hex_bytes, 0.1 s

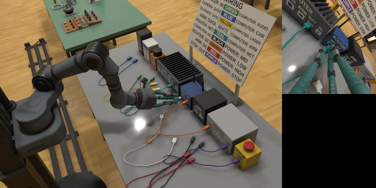R 54 907 943, 84 42 35, 39 -91 16, 21. Base. Camera 963, -8 67 74, 99 12 0

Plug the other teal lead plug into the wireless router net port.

804810831800800800ED1800800800
